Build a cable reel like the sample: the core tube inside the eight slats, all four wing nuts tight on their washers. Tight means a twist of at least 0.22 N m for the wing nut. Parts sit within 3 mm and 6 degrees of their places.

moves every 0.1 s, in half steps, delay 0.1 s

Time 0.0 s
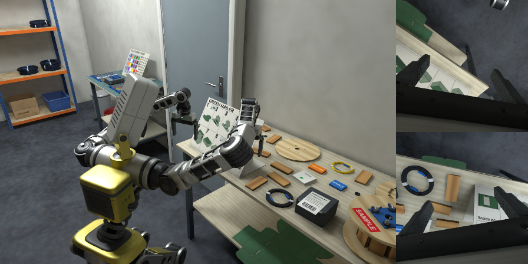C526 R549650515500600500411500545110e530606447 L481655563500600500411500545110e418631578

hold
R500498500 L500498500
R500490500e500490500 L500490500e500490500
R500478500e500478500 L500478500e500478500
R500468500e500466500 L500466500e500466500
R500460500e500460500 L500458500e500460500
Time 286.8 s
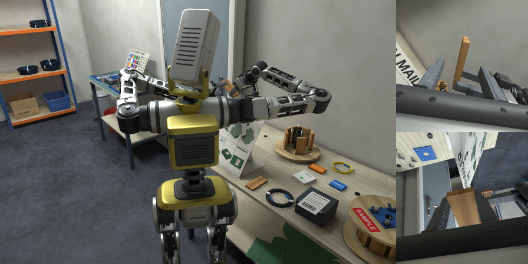C526 R543611596456571556421500438045e619593520 L531604600579500561535418455062e419581566

R465500477
R471498479
R480500483
R488500490
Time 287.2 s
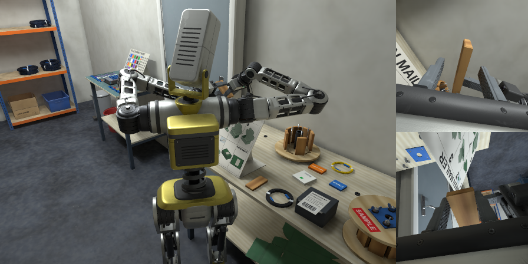C526 R536611592456571556421500438045e618596525 L531604600579500562535418455062e419581566

hold
R498500499
hold
hold
L500500500500500500460
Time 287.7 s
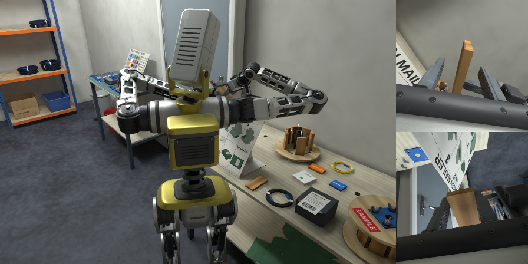C526 R535611591456571556421500438045e618597527 L531604600579500562535418455062e419581566

L500500500500500500460
L500500500500500500460
L500500500500500500476
hold
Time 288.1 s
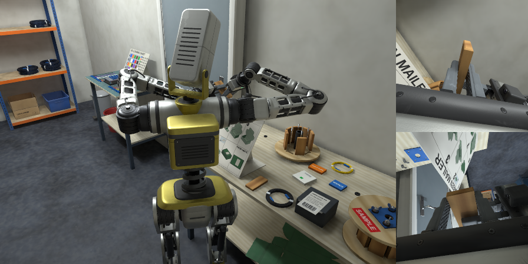C526 R535611591456571556422500438045e618597527 L531604600579500562535418455012e419581566

hold
hold
hold
R500500500500500500519
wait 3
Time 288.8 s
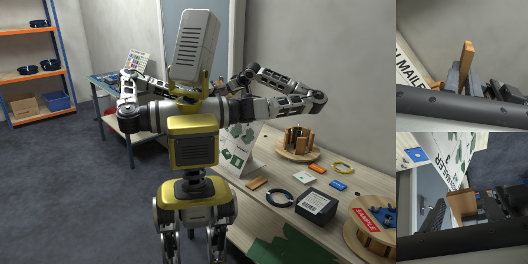C526 R535611591456571556422500438064e618597527 L531604600579500562535418455011e419581566

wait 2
R502492497501498498500 L498500499497500498500
R505484492502494497500 L498500499493500496500
R510472488505488492500 L500500500489500491500
R513464484508484488500 L502500501486500489500
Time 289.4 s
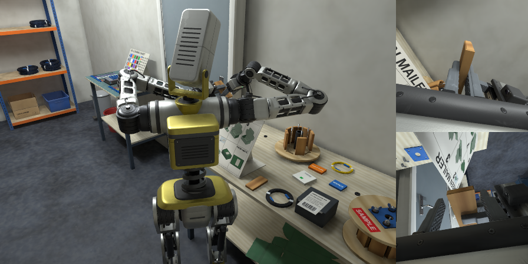C526 R535609590456571555423502436064e618596526 L531604600579500561534416457011e419581566

R514460483509480487500 L501500503481500485500
R511462483509476482500 L500500500479500481500
R507470490509476482500 L498500499477500480500
R502480497511476483500 L499500502476500482500
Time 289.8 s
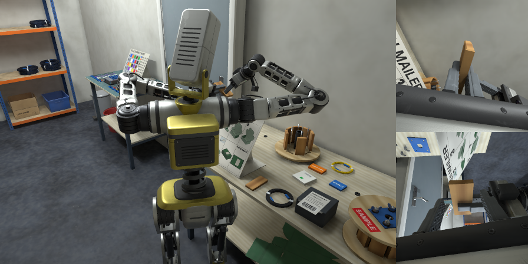C526 R538601586456572553434514426064e618596526 L531604600579500561524408469011e418586567

R500486500511476483500 L499500502476500482500
R499486502512476482500 L500500500477500480500
R498486503510476480500 L500500500477500480500
R498488503509476482500 L500502500476500482500e497520501
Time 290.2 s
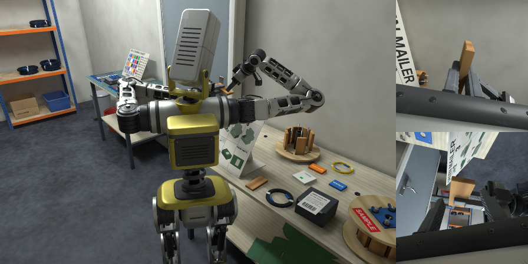C526 R538598586456574551450528418064e617598532 L531604600579500561511402486011e416592567

R499488502511476483500 L501500498476500482500e500518500
R499486502511476483500 L501500498479500481500e498522499
R498486503511476483500 L500500500477500480500e497526501
R497488505509476482500 L499498502476500482500e496526500
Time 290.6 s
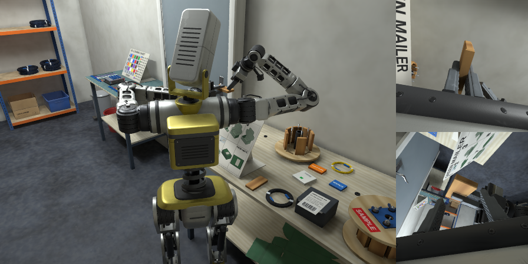C526 R538595586456576549471539413064e614599540 L531604600579500562497400503011e416597567

R498488503510476480500e484500532 L500500500476500482500e498528499
R498486503512476482503 L500500500479500481500e498524499
R496488502511478483500e486494525 L500500500479500481500e501526498
R498490503509478482492 L500502500476500482500
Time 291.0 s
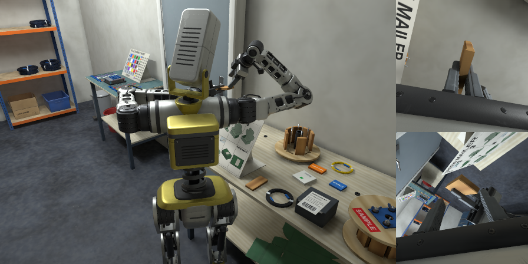C526 R537592587458578547493549413067e610599547 L531604600579500562484403521011e416602567

R497490505511476483500 L500498500476500482500
R495494504511474483493 L501500498477500480500
R494496506509476482500e493490515 L500498500477500480500
R494498506511476483493e496484507 L499500502477500480500e499514497
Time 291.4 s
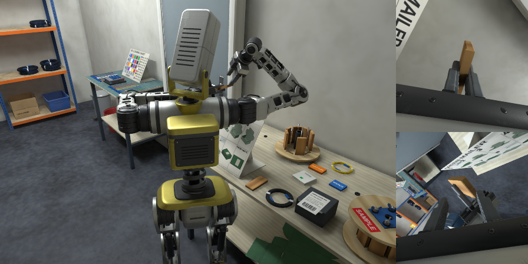C526 R537590588460579546515555418052e607599552 L531604600579500562471412537011e416608566

R496500507512476482500e497490505 L500500500476500482500e502522497
R497502508511476483494e492496512 L501502498478500483500e505532496
R492502512510478485500e495494508 L500498500477500480500
R490508512510480485500e498492503 L500500500477500480500
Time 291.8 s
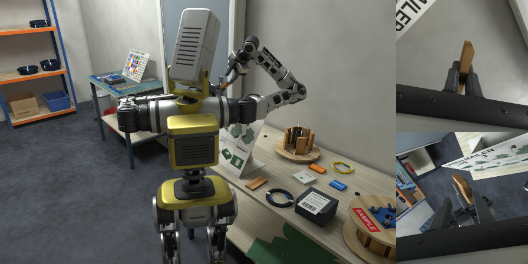C526 R536590590462581545536558427039e606596554 L531604600579500562460424552011e416613565

R490516512508486488500e497494501 L500500500479500484500
R489520514505490492500 L500500500483500486500
R491518513 L500500500488500490500
R491516511501498498503 L500498500493500493500
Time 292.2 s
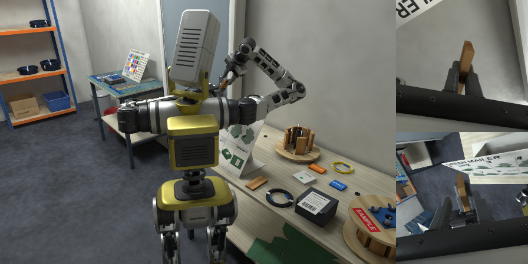C526 R534593592465582545550557435039e605596555 L531604600579500562451439562011e417619565

hold
R499504502500500500495
hold
hold
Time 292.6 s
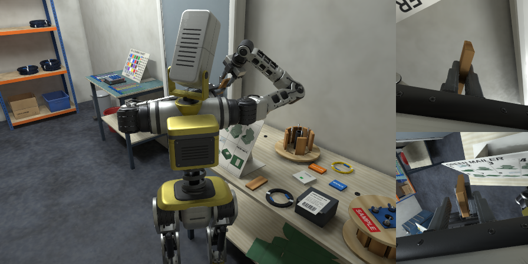C526 R532595594465582545551557436036e605597555 L531604600579500562449443564011e417620564

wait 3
R501500498
hold
R503502499
R503502499
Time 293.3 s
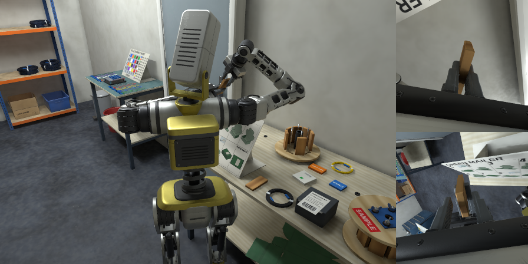C526 R533595594465582545551557436036e605597555 L531604600579500562449443564011e417620564

hold
hold
hold
R500500500500500500464
hold
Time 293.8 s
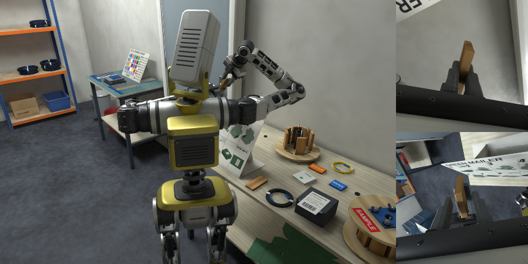C526 R533595594465582545551557436036e605597555 L531604600579500562449443564011e417620564

hold
hold
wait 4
L500500500500500500540
L500500500500500500540
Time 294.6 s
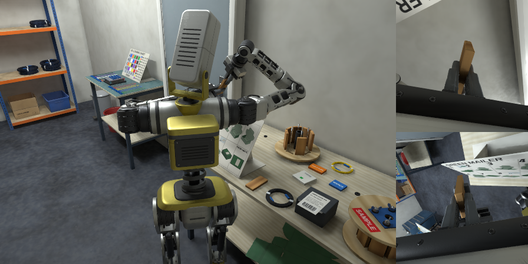C526 R533595594465582545551557436011e605597555 L531604600579500562449443564011e417620564

L500500500500500500540
L500500500500500500519
hold
hold
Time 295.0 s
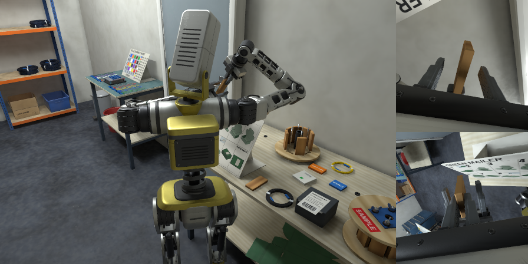C526 R533595594465582545551557436011e605597555 L531604600579500562449443564062e417620564

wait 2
R505500503
R511500509
R521500516
R529500521
R541502524498500499500
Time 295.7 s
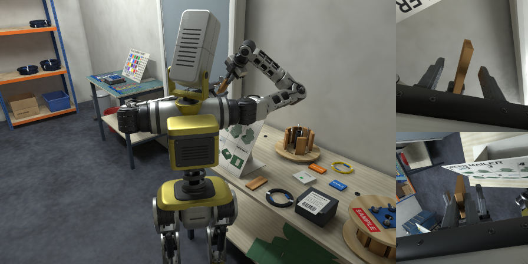C526 R535595595465582545551557435011e606597553 L531604600579500562449443564062e417620564

R552506526497500498500
R561512523495500497500
R566514519493500496500
R571518515493500493500 L501500498502500504500
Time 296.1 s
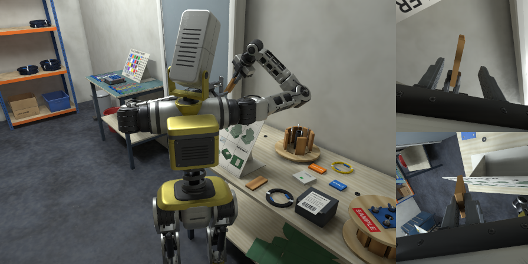C526 R546597601466583543551555434011e610599548 L531604600579500562449443564062e417620564

R575520513491500492500 L500502500507500507500
R576522511491500492500 L500502500512500510500
R574522510491500492500e512494470 L500500500519500515500
R574522510491500492500e512492474 L500498500526500519500
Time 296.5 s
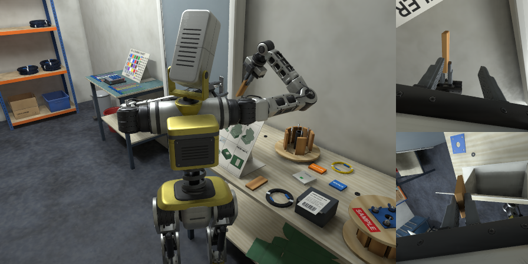C526 R562601603470588537554548431011e614599540 L531604600579500562452437561062e417618565

R576522508489502491500 L500500500529500521500
R575524501489502491500 L500502500528500523500
R575524494491500492500 L500500500528500523500
R573524483493500493500 L500498500528500523500
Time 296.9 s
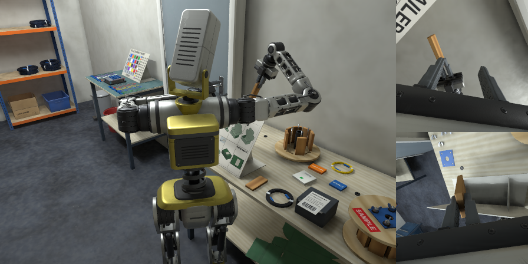C526 R578606605475592531557539428011e616598535 L531604600579500562463420547062e416613566

R571522475491500492500 L500498500530500524500
R568520468490500493500 L500500500530500524500e500460504
R567520467490500493500 L500500500528500523500
R568520465491500492500 L501500498528500523500
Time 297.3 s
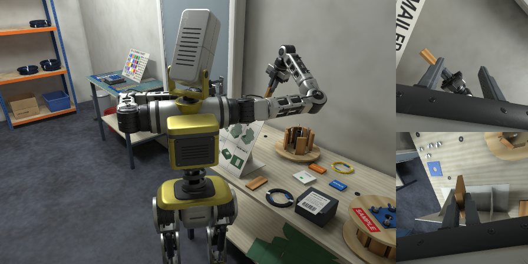C526 R593611600480595524559532425011e618596527 L531604600579500562478406528062e416605567

R569520466491500492500 L501500498530500524500
R569522466493500493500 L501500498530500524500
R571522465493500493500 L500500500528500523500
R569522464491502492500 L500500500528500523500
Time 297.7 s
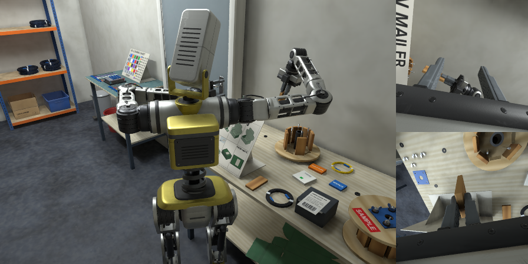C526 R608615592485597518560524424011e619593517 L531604600579500562495400506062e416598567

R569522464490502493500 L500500500528500523500
R569524464490500493500 L500500500526500519500
R569526464491500492500 L500500500522500517500e506472499
R569524466491500492500 L500500500516500513500
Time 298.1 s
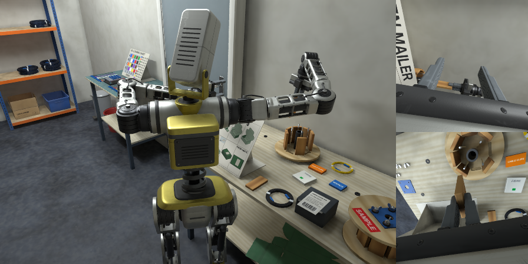C526 R623620584490599512561516422011e620590511 L531604600579500562511402485062e417592567

R570526469491500492500 L500500500509500508500
R565534473491500492500 L499502502
R557540478491502492500 L499502502502500501500
R546550484493502493500
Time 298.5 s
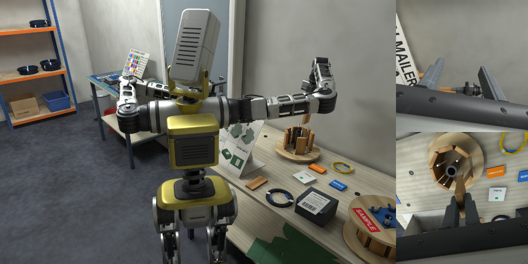C526 R637626578495600505561507421011e619588508 L531604600579500562518404477062e417589567

R534558491494502494500
R520564494496502495500
R509566497
R503564499
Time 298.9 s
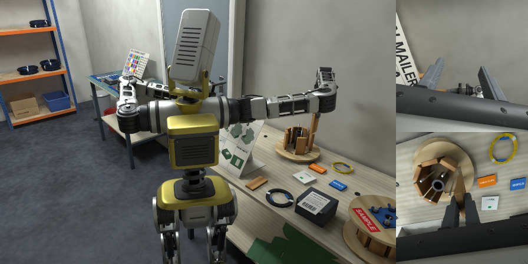C526 R645639575499600500560501420011e619588508 L531604600579500562518404477062e417589567

R503564499
R500564500500500500500
R500564500
R499558502
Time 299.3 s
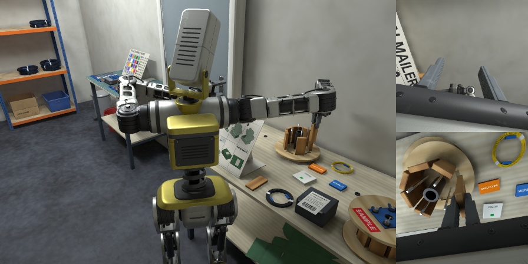C526 R646653575500600500560500420011e619589508 L531604600579500562518404477062e417589567

R499550502
R498540503
R498530503
R498520503
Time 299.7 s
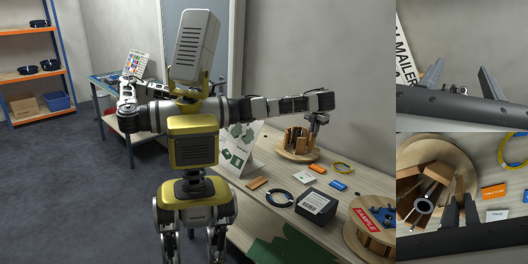C526 R646664575500600500560500420011e620590511 L531604600579500562518404477062e417589567

R498512503
hold
hold
R500500500
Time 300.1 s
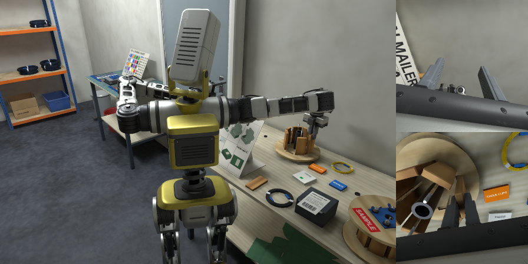C526 R645667576500600500560500420011e620591512 L531604600579500562518404477062e417589567

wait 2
R497502501
R496502502
R495504504
R494506506
R494506506
